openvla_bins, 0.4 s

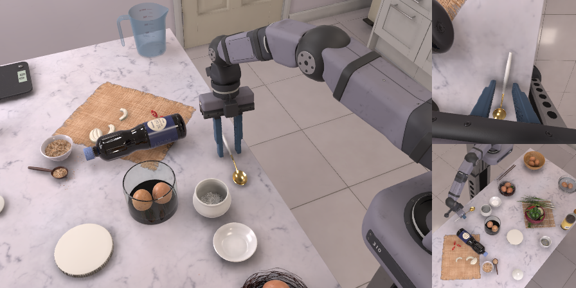R 35 15 1072, 6 83 55, 96 -20 19, 37. Camera 809, 0 -68 -73

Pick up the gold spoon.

128 127 127 128 128 128 1
